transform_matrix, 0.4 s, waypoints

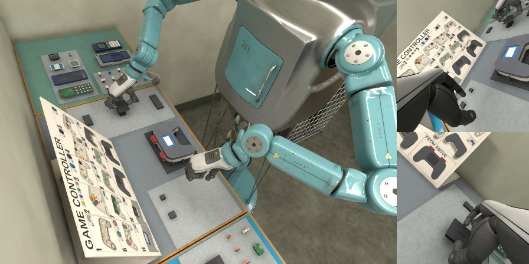R 470 -237 29, 0 0 -100, 100 0 0, 23, tips 17 20 107, 17 72 108, 6 45 64. L 399 191 110, 0 0 -100, -91 42 0, 21, tips 15 -22 124, 15 -72 125, 7 -43 74. Base. Camera 687 462 756, -44 -49 -76, -84 52 15
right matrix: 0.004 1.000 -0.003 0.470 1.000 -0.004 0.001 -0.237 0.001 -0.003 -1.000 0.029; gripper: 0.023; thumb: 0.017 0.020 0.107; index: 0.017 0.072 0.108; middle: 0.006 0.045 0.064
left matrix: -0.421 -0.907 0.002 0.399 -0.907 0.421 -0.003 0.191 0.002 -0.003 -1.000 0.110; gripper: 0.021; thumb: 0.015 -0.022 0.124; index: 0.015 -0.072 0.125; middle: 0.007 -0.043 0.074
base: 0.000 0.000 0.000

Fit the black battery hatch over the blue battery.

right matrix: 0.006 1.000 0.000 0.461 1.000 -0.006 0.004 -0.207 0.004 0.000 -1.000 0.051; gripper: 0.008; thumb: 0.017 0.023 0.106; index: 0.017 0.068 0.107
